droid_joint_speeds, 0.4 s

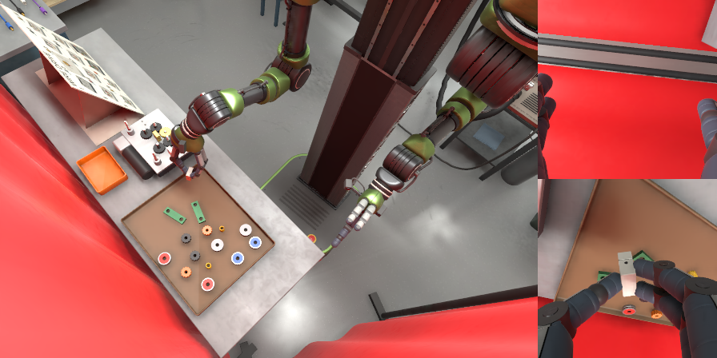R joints -1 -11 126 -25 -79 -115, 476 -235 962, 30 19 -93, -50 87 2, 7, tips 0 -11 144, 12 13 146, -12 12 146. L joints -7 -55 140 -10 -31 13, 359 216 1071, 100 0 7, 7 0 -100, 126, tips 0 75 145, 12 -74 147, -12 -74 147. Torso joints 696. Base. Camera 694 193 1857, -36 -24 -90, -67 74 7

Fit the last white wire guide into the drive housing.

[-0.18, -0.04, -0.07, -0.64, -0.64, 1.82, 1.00, 0.000, 0.000, 0.000, 0.000, 0.000, 0.000, 0.000, 0.000, 0.000, 0.00, 0.00, 0.00, 0.00, 0.00, 0.00, 0.00, 0.000, 0.000, 0.000, 0.000, 0.000, 0.000, 0.000, 0.000, 0.000, 0.000, 0.000, 0.000, 0.000]
